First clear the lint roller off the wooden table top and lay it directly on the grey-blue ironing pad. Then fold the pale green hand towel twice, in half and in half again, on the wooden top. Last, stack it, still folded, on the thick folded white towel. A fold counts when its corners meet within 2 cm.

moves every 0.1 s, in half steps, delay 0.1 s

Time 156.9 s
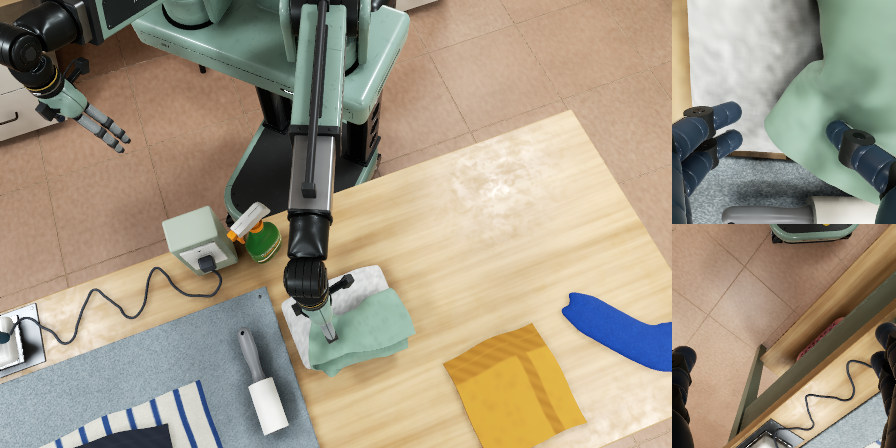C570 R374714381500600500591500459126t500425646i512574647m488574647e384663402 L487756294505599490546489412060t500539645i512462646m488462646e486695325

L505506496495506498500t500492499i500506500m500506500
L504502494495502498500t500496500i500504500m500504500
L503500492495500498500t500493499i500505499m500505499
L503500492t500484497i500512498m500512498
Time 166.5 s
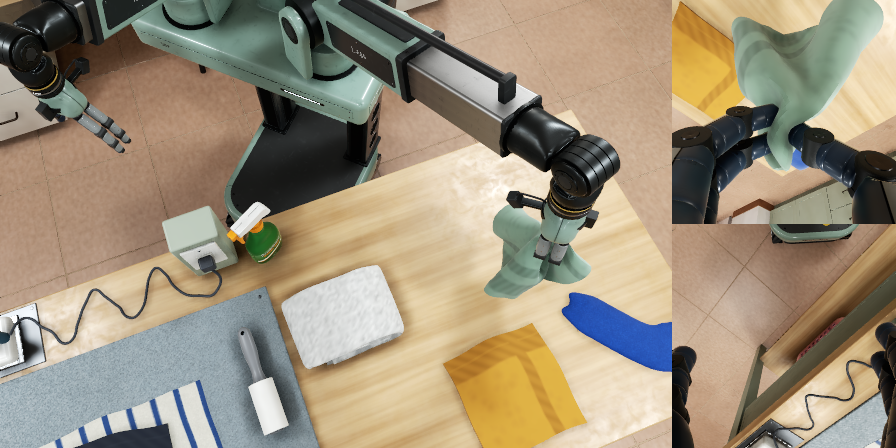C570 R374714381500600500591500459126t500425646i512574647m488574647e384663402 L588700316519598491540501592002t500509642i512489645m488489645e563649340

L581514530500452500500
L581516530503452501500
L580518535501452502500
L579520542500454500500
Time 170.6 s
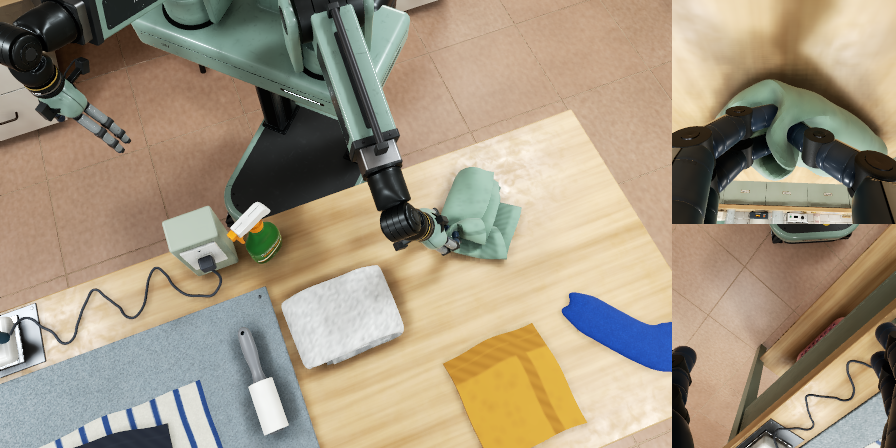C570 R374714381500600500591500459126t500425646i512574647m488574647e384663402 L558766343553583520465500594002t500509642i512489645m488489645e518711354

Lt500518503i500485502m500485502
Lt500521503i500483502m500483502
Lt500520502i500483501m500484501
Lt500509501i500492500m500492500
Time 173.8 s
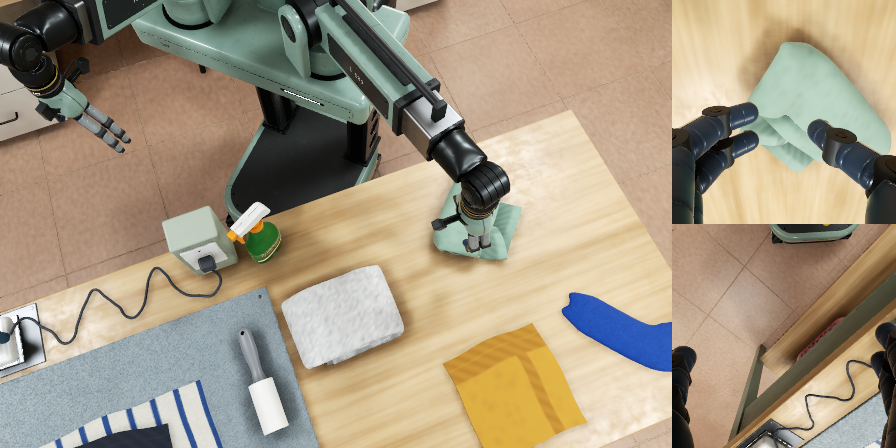C570 R374714381500600500591500459126t500425646i512574647m488574647e384663402 L565745337509600504473498596034t500526645i512474646m488474646e543686355

L574522501494538517500t500497500i500502500m500502500
L574538501496534512500t500490497i500508498m500508498
L571552500498528505500t500507503i500497502m500496502
L558552501498520501500
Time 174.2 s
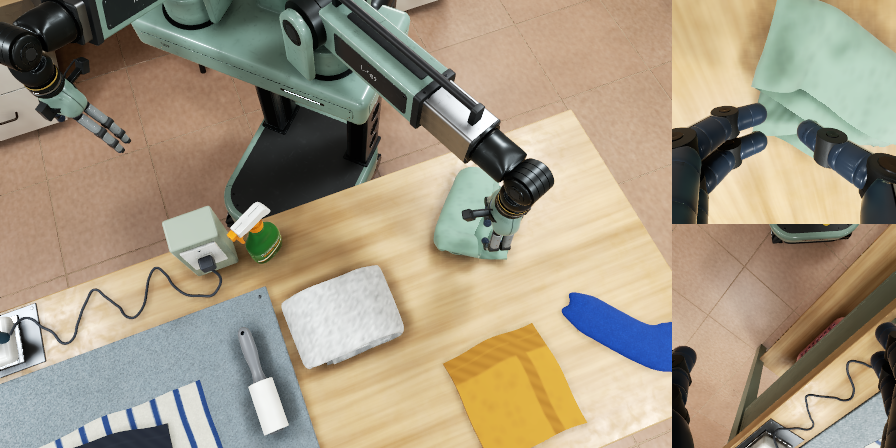C570 R374714381500600500591500459126t500425646i512574647m488574647e384663402 L578750337500600500495500600019t500517643i512481645m488481645e559688356

L543540500500512500500
L524522501500506500500
Li500499500
hold
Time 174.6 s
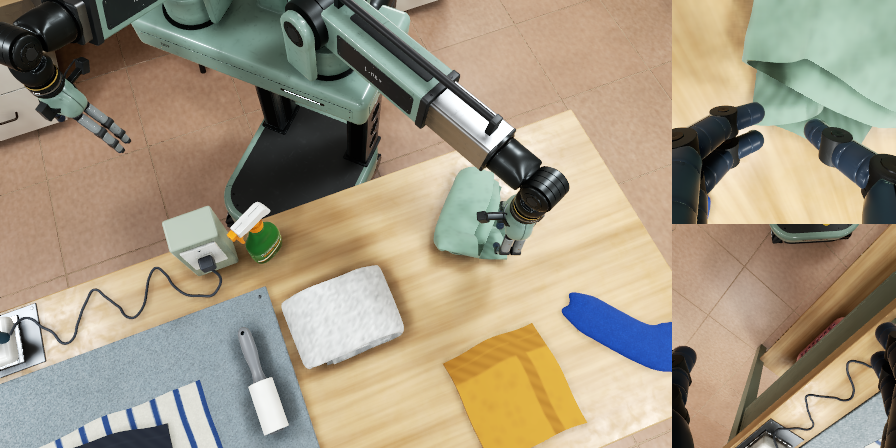C570 R374714381500600500591500459126t500425646i512574647m488574647e384663402 L585756337499600500503500600029t500524646i512478647m488477647e568695355

hold
L498496505499506498500t500499500m500501500
L498492512499514498500i500501500
L497488520499526498500
L497484529500534500500
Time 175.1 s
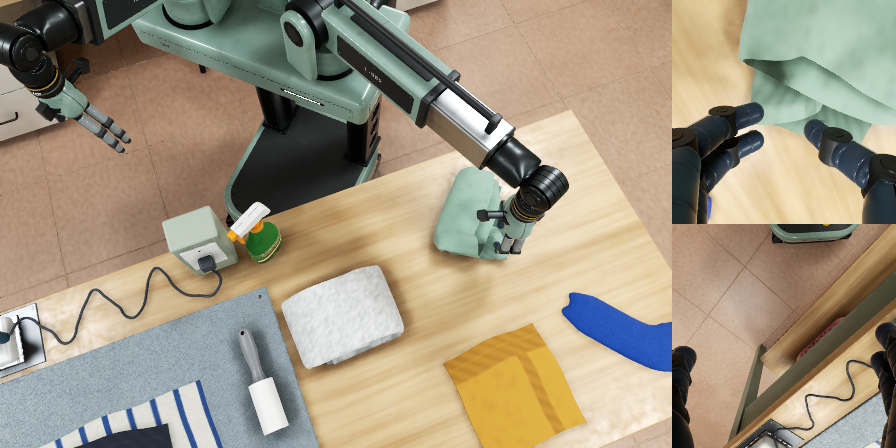C570 R374714381500600500591500459126t500425646i512574647m488574647e384663402 L585756338500600500506500600028t500523646i512477647m488478647e567695357

L495482536500540500500
L496480540500544500500
L496480540500546500500
L496480540500546500500
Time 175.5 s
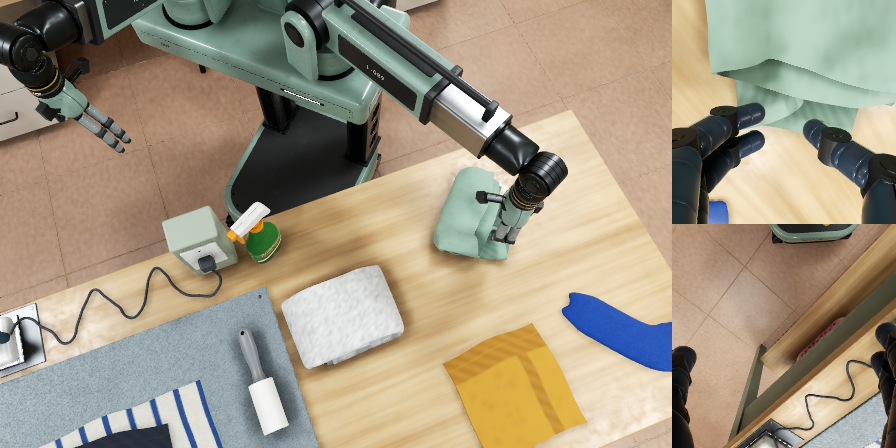C570 R374714381500600500591500459126t500425646i512574647m488574647e384663402 L584754344500600500527500596027t500523646i512478647m488478647e566693362

L495482541500546500500
L495484541500548500500
L494488539502548499500
L495494536502548499500
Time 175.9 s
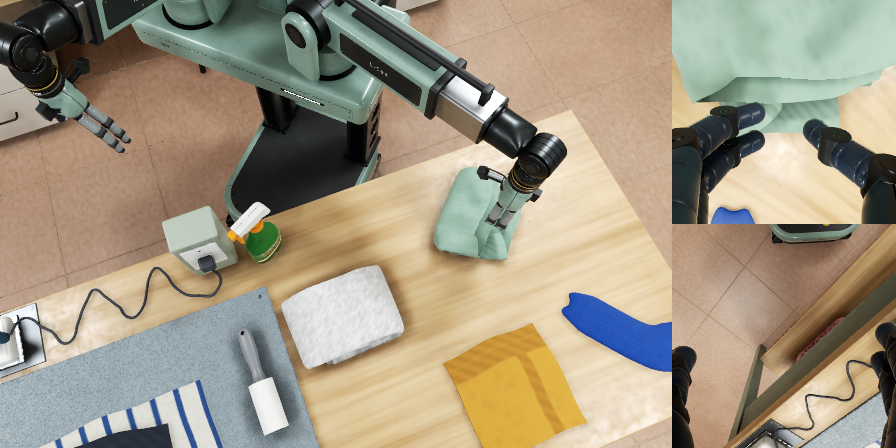C570 R374714381500600500591500459126t500425646i512574647m488574647e384663402 L584751351500600499553501585027t500523646i512478647m488478647e565690368

L495498536503546501500
L493500537503546503500
L492502535505546502500
L492502535505546502500
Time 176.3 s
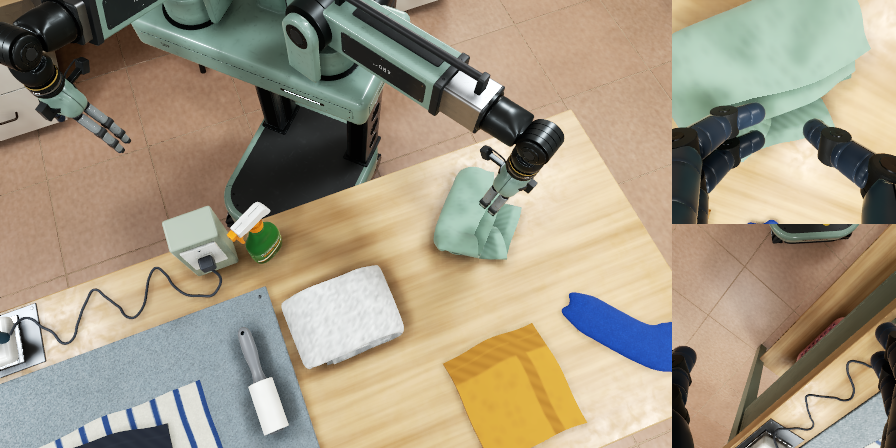C570 R374714381500600500591500459126t500425646i512574647m488574647e384663402 L583750357499600500574500567027t500523646i512478647m488478647e564690373

L492502535503546501500
L492502535503546501500
L492502535503546501500
L492502535505548502500
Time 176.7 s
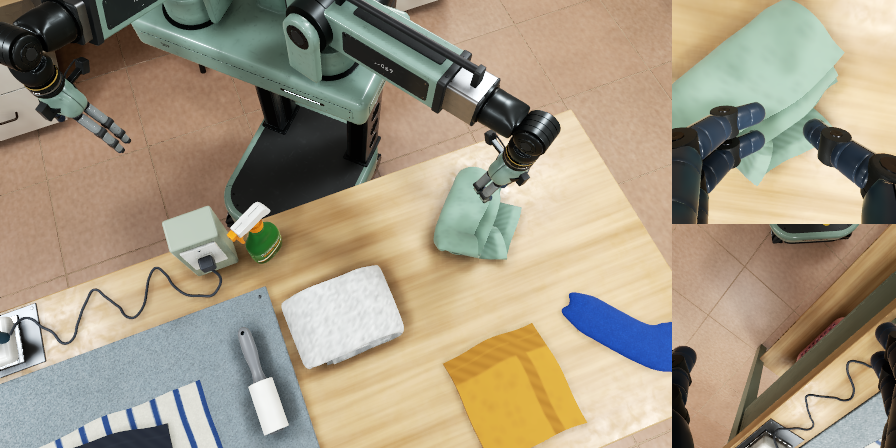C570 R374714381500600500591500459126t500425646i512574647m488574647e384663402 L582751364499600503590500544027t500523646i512478647m488478647e563691378

L492502535505548502500
L492502535503548503500
L492502535503546503500
L492502535503546503500
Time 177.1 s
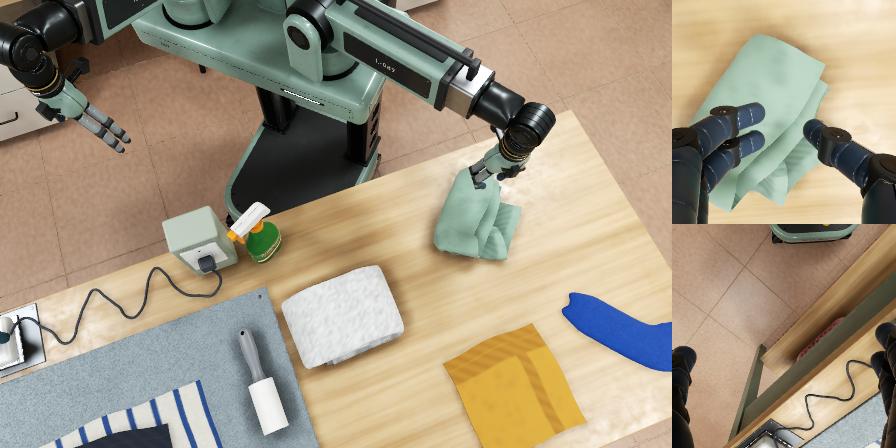C570 R374714381500600500591500459126t500425646i512574647m488574647e384663402 L581752370498600505599501517027t500523646i512478647m488478647e562691382

L494502533503544501500
L492502529503540501500
L494502524503532501500
L496500517503524501500
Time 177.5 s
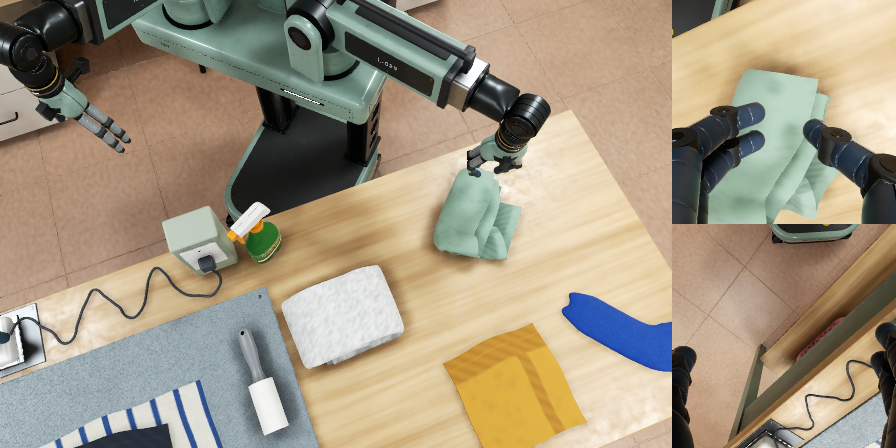C570 R374714381500600500591500459126t500425646i512574647m488574647e384663402 L580752375499600507600502490027t500523646i512478647m488478647e560692386

L497500510
hold
hold
hold
